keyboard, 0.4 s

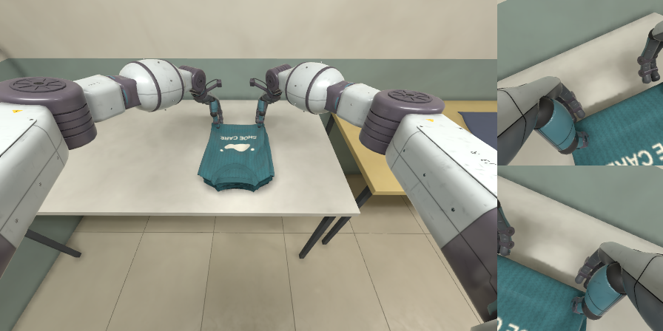R 53 551 771, -20 94 -28, 1 29 96, 29, tips 21 33 153, 30 83 154, 6 83 154. L -147 550 762, 21 94 -28, -2 -28 -96, 30, tips 21 -33 153, 30 -83 155, 6 -83 155. Base. Head 0 49. Camera 1449, 0 75 66, 100 0 0

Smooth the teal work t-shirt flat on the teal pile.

R> d1 r1 w9 i4 z6 thumb 0 -1 0 index 0 3 0 middle 0 2 0 L> d1 r1 w9 i4 z5 thumb 1 2 0 index 0 -2 0 middle 0 -2 0
